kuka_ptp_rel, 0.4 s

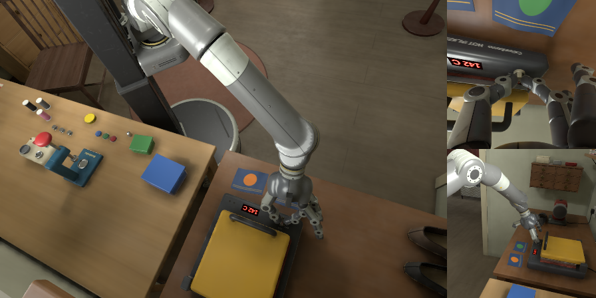R joints 82 56 17 70 -66 54 -21, 193 -788 80, -26 -39 -88, 83 -56 1, 4, tips 0 -19 176, 30 97 176, 0 8 177, -30 95 176. Torso joints 725. Camera 77 -901 834, 5 47 -88, 92 -37 -15

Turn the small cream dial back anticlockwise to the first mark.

PTP_REL {A1 4.63, A2 -2.53, A3 3.26, A4 6.22, A5 -0.30, A6 -9.58, A7 -10.60}
GRIP(0.0)
